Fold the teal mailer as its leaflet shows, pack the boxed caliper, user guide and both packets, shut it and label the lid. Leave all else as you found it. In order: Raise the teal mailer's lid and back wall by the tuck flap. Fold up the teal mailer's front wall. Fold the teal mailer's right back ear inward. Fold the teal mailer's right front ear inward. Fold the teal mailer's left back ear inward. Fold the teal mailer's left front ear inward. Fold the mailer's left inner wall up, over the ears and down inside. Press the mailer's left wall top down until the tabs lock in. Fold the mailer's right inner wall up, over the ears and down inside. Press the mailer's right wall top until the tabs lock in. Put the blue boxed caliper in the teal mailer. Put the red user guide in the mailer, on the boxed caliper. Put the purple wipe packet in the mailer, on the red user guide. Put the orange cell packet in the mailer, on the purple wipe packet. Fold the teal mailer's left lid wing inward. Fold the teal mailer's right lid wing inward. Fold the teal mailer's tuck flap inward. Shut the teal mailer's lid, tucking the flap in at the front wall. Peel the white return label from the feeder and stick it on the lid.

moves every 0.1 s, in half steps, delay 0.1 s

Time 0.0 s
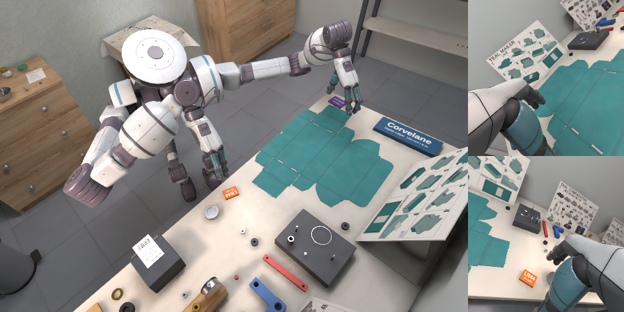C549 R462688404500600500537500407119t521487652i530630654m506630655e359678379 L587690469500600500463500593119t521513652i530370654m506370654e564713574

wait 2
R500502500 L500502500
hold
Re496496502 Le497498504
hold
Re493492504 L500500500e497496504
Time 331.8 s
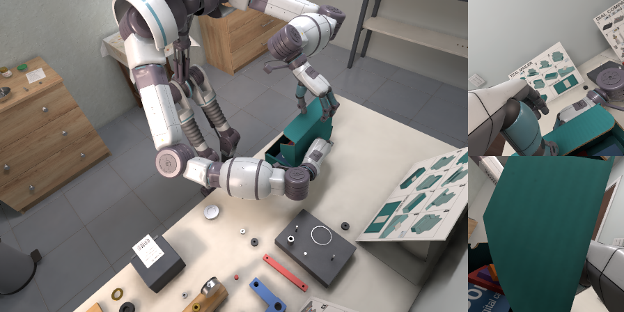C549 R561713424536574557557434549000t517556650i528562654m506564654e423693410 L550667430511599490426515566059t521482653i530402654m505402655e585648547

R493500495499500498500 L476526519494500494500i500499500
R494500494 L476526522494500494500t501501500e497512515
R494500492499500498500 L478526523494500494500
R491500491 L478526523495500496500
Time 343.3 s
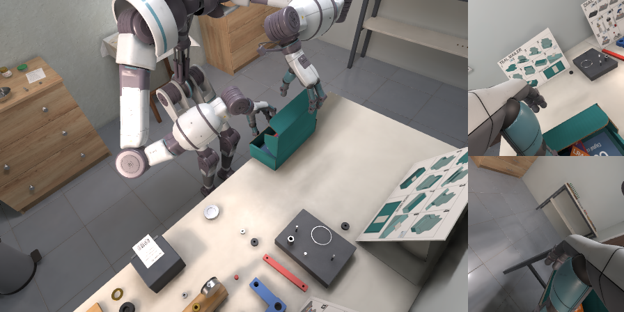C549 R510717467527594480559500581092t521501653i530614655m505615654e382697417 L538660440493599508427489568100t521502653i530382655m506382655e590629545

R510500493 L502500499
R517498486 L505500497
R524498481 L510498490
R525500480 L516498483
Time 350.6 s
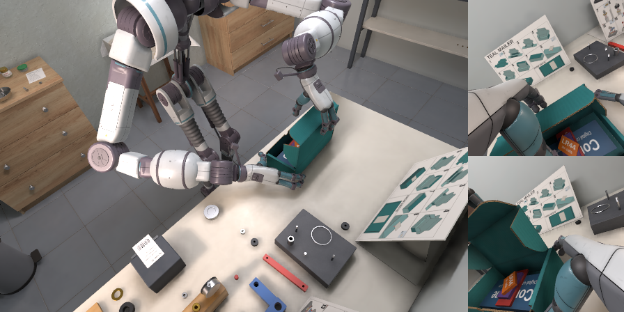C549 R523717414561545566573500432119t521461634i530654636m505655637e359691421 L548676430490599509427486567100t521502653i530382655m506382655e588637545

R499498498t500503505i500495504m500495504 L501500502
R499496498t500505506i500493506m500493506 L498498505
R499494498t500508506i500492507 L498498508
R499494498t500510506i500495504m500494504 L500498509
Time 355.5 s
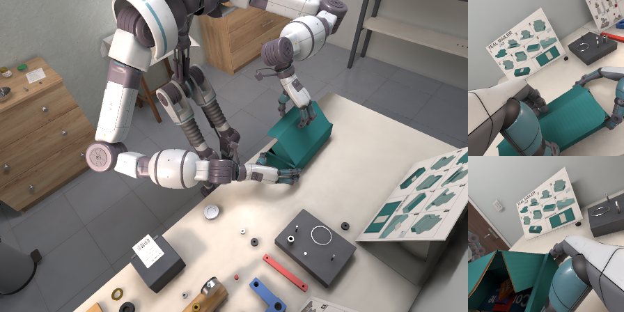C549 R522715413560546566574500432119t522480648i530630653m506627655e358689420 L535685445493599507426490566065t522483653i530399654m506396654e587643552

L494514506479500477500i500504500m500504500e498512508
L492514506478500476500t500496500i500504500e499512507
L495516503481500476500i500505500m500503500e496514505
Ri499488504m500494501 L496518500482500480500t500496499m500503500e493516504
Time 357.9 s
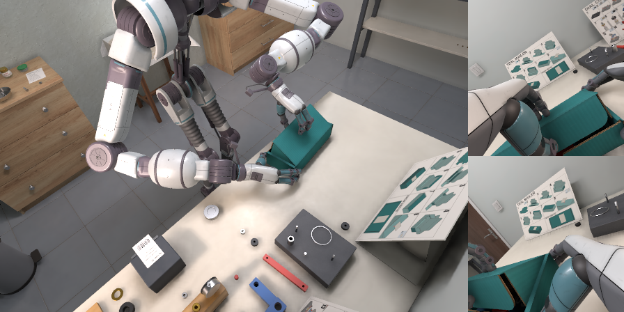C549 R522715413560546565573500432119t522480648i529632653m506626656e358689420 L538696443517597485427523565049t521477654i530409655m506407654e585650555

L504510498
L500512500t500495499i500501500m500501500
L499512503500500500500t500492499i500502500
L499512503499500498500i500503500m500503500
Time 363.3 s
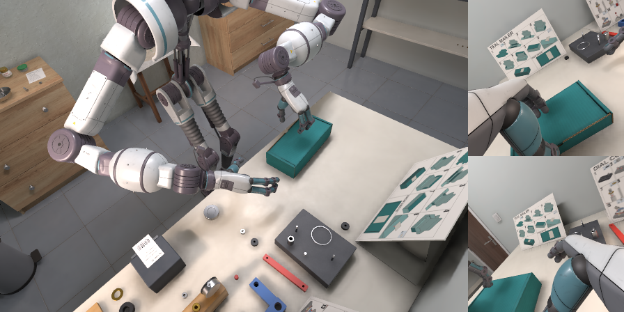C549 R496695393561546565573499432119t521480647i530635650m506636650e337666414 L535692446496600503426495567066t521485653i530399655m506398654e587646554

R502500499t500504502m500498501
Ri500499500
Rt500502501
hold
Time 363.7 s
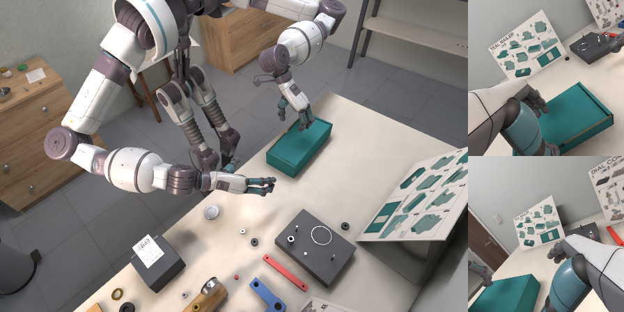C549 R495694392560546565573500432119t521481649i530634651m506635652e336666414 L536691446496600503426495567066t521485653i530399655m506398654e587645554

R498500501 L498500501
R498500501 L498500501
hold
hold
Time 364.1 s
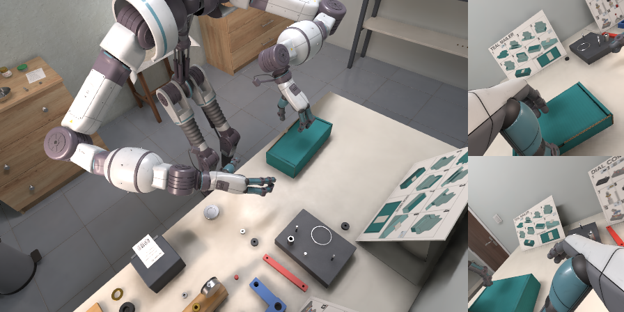C549 R495694392560546565573500432119t521482650i530634651m506635652e335666415 L535691446496600503426495567066t521485653i530399655m506398654e587645554

hold
hold
Rt500501501i500498501m500499501
Rt500503502i500497502m500497502
Rt500504502i500496502m500496502
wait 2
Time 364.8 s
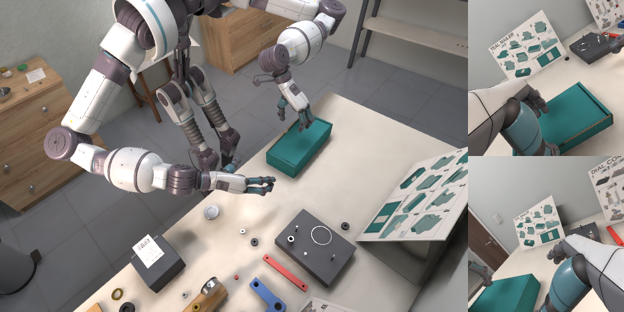C549 R495694392560546565573500432119t521484651i530632653m506632654e335666415 L535691446496600503426495567066t521485653i530399655m506398654e587645554

hold
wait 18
R495500498498502501500t500504501i500498501m500499500 L501500497500502500500
R469494496489506501500t500508501i500492501m500495500e467480515 L505500493498510501500
R440488494479508502500t500508501m500494500e445486545 L510500490497520499500t501494500i500504500m500502500e508484519
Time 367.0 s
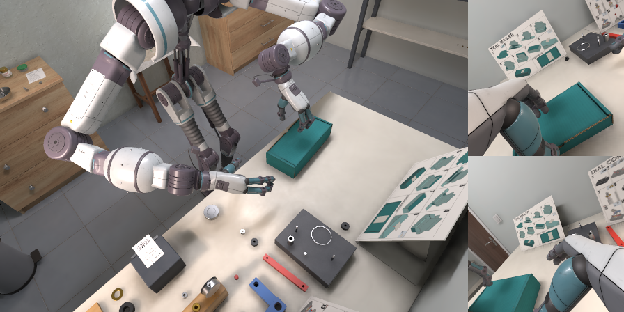C549 R494694392561546565573500432119t521487652i530630653m506631654e335665415 L535691446496600504426495567066t521485653i530399655m506398654e587645554

R420484495472510503500t500508500i500492500m500493500e438510579 L512498489497526499500t500498500i500503499m500503500
R409480495468512504500t500508500i500493500m500492500e441538609 L514496488496528500500t500496500i500504499m500505500
R402482491465514507500t500510500i500491500m500490500e439530615 L513498486494530501500t500493499i500505499m500503499
R400486488465516507500t500510500i500490500m500489500e440508607 L515500485494532501500t500500499i500501500m500501500
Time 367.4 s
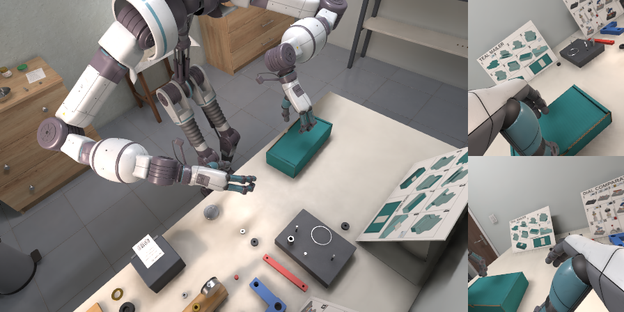C549 R479691390564559549568487427100t522499653i530618655m506622654e322666430 L538691443497600502439497579060t521482653i530403654m506401654e589642559

R402482487464514506500t500511500i500490500m500489500 L517496484496532500500t500499500i500502500m500503500
R401484489464512506500t500511500i500489500m500490500 L513500486496532502500t500497501i500504501m500504501
R403484489464514506500t500511500i500489500m500490500 L515496485494532501500m500504500
R405490488465514507500t500511500i500489500m500489500 L515496485494532501500t500496500i500505500m500505500
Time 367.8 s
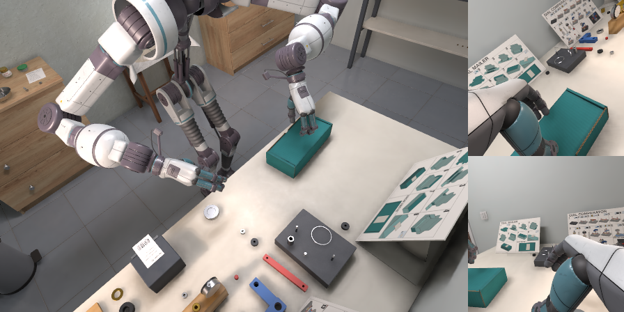C549 R457688386565571525560470426073t522512653i530604655m506608654e310667453 L541691439497600500459499591053t521479653i530406654m506405654e590639564

R404498486465514507500t500509500i500490500m500489500 L517498486494532501500t500495500i500506500m500505500
R404506481464514506500t500509500i500490500m500489500 L517498484496532500500t500495500m500505500
R405508480464514506500t500507500i500495500m500490500 L514498483496532502500t500496500i500505500m500505500e506480508
R406508482464514506500t500502500i500496500m500496500 L511496483496532502500t500495500m500505500e506480506
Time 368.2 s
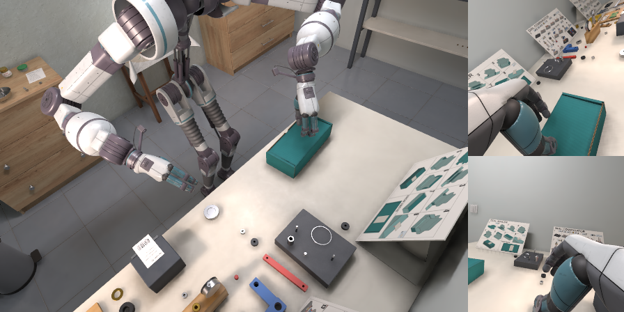C549 R437687382563577498554454430047t522524653i530591655m506594654e304666477 L544690436497600497483502598040t522473654i530413655m506411654e591636568

R405508483464516506500t500502500m500497500 L514496483494530501500t500495500i500505500m500505500e505484504
R404510481466516505500i500498500m500499500 L514498483494530501500t500495500m500505500
R404514481466514505500t500509498i500493498m500497499 L515500485496532500500t499495500i500505500m500505500
R405514480464514506500t500501500i501500500m500499500 L517496484496532500500t500496499i500503499m500501500
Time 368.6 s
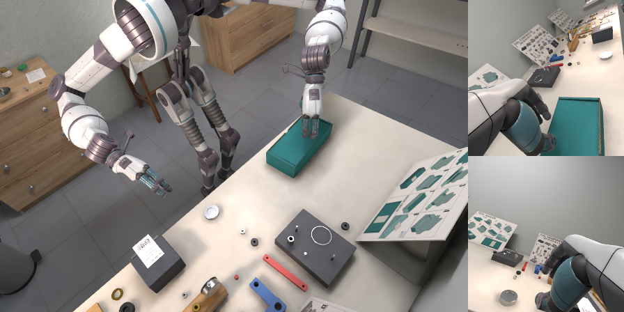C549 R416688377558576471549438438039t522528653i529587655m506588654e303666498 L546689432496600495506506600029t522467654i530419655m506418654e592633568

R412520475469514505500i500502501 L514500483496532502500t501488497i500509498m500504499
R424528464475510504500 L514500483496532502500t500498500i500503500m500503500
R437540445484506504500i500501500 L516500483496532500500t499499501i500502501m500504500
R446552429 L515500481496532500500t499500501i500501501m500504500
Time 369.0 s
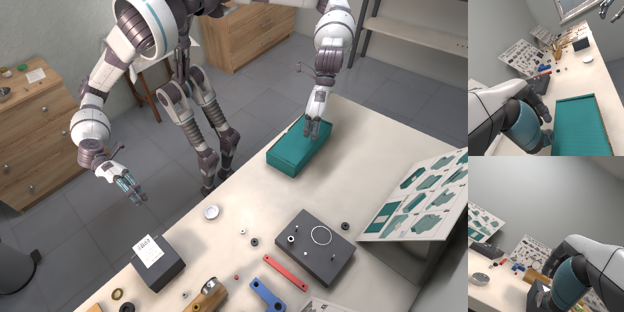C549 R397692371553568449546427450037t521529653i530587655m506587654e319685515 L549689429494600493530509595014t522458652i530426654m506422654e592631566

R459556424e522534440 L513500482496532500500t500497500i500504500m500505500e498504479
R476550426e514524438 L514500483496530500500t500495500i500504500m500504500
R495540437e512518441 L515498485496530500500i500505500m500504500
R516530453e509514454 L516500487496532502500t500496500i500505500m500505500
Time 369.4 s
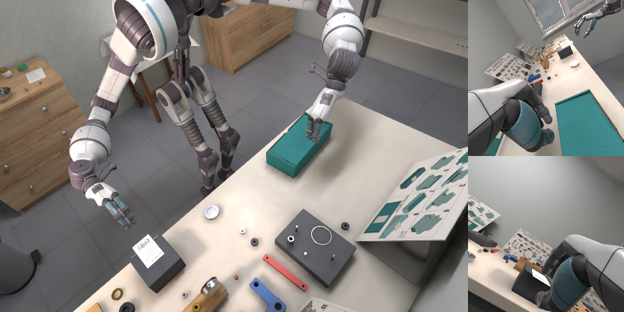C549 R388703355552567447546425452037t521529653i530586655m506587654e327695505 L553688425493599491551512585009t522457653i530428655m506427654e592632562

R524520469e506510469 L515500490498526501500t500496500i500506500
R515510485e502504487 L508498494498514501500t500496500m500505500
Re499500498 Lt500496500m500504500
Lt500498499i500503499m500501500
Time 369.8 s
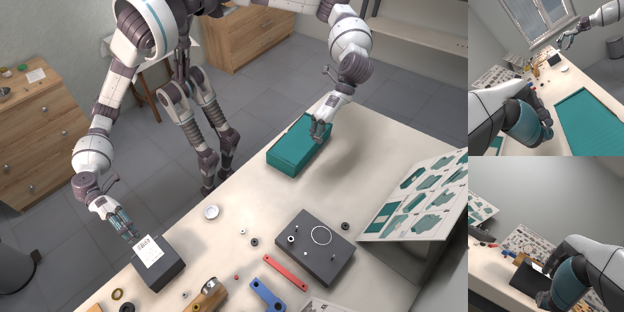C549 R391708347551567447546426451037t521529653i530587655m506587654e329698497 L555688423490599490566514574000t522453653i530434655m506433654e591635557

Lt501487495i499509496m500503498
Lt503476490i499517492m500507496
Lt504466485i499523489m501510495
R502500499 L502502499t505468485m501508496
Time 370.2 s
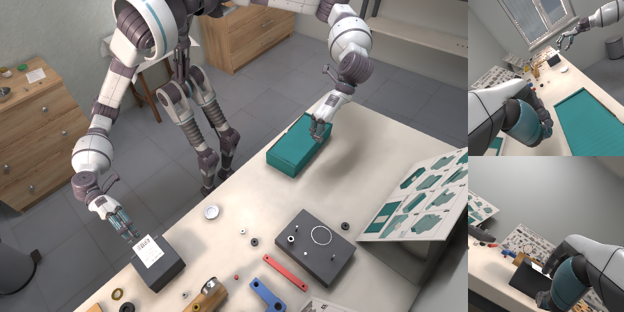C549 R391708348551567446546426451037t521529653i530587655m506587654e329697497 L555688423490599490566514574000t521448652i530436654m506437653e591635557

hold
L502500499
hold
hold
R510494490t500501500i500499500m500499500
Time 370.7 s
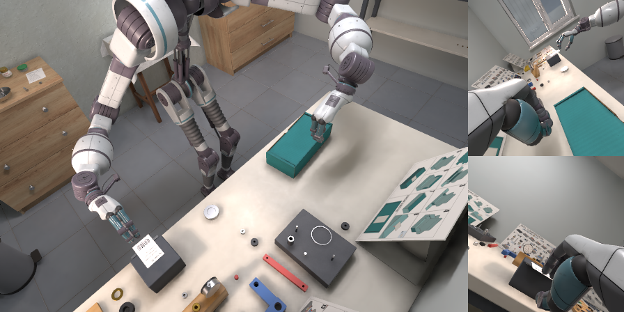C549 R391708348551567446546426451037t521529653i530587655m506587654e329697497 L555688423490599490566514574000t520446652i529436655m506439652e591635557

R518488479498502501500t500503500i500498500
R521488475t500501500i500499500 L500500500
R518494479t500502500i500499500
R519498481t500505499i500497499m500498500e497498477
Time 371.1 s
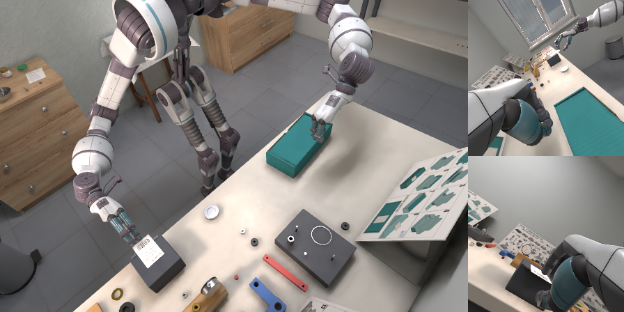C549 R394706344551567446546426451034t522531653i530585654m506586654e328697493 L555688423490599490566514574000t520446652i529436655m506439652e591635557

R519500481t500501500i500499500e498498479
R517500482t500501500i500499500m499500500e502500478
R516500483t500498501i500501501m500500501e502500478
R509502488t500501500i500499500m500499500e500500487
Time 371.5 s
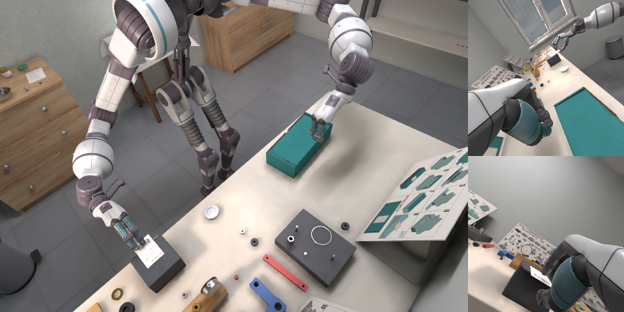C549 R398706340551567446546426451030t522533653i530584654m506585654e328697488 L555688423490599490566514574000t520446652i529436655m506439652e591635557

Rt500499500i500499500e500500496
R500498500i500499500m500499500
Rt500501500i500499500m500499500
Rt500504500i500495500m500495500
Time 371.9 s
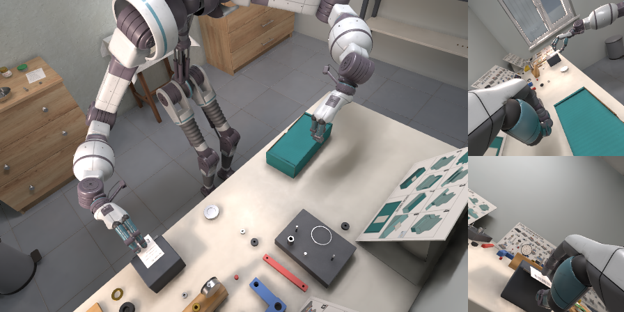C549 R399706338550567446546426451030t522532653i530583655m506584654e328697486 L555688423490599490566514574000t520446652i529436655m506439652e591635557

hold
Rt500504500i500495500m500495500
Rt500504500i500495500m500495500
Rt500504500i500495500m500495500
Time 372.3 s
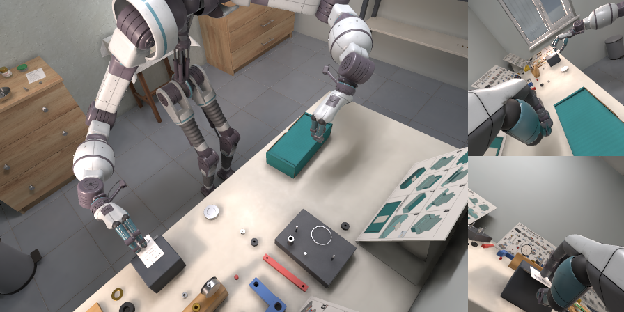C549 R399706338550567446546426451021t522536653i530578655m506579654e328697486 L555688423490599490566514574000t520446652i529436655m506439652e590635557

Rt500504500i500495500m500495500
Rt500504500i500495500m500495500
Rt499504500i500495500m500495500
Rt499504500m500500499
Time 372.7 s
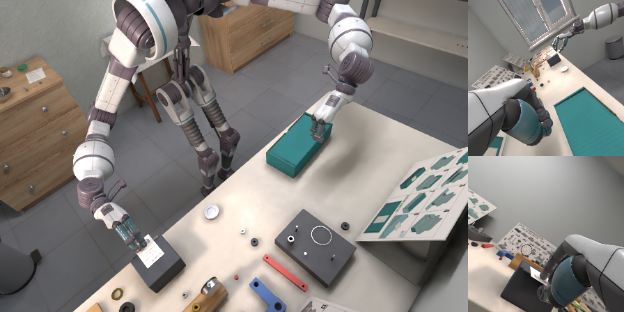C549 R399705338550567445546426451010t522541653i530572655m506573655e328697486 L555688423490599490566514574000t520446652i529436655m506439652e590635557

Rt500505500i500500499m500501499
Rt500506500 L500500500
R502502499t500502499i500495499m500499500
Rt500505498i500492499m500497500
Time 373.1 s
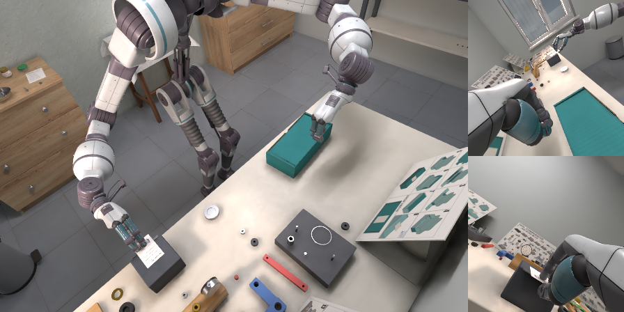C549 R399706339550567445546426451008t522544654i530572655m506573654e328697487 L555688423490599490566514574000t520446652i529436655m506439652e590635557

Rt500506498i500491498
Rt500505498i500494498
hold
Rm500499499
